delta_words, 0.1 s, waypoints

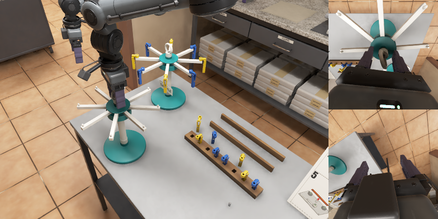R -371 571 962, -9 100 -3, -39 0 92, 94. L -156 544 640, 0 100 0, -48 0 88, 54. Base. Camera 1594, 0 68 73, 100 0 0

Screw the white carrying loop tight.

R right 1 L up 1 away 1 ccw 40 B500500500
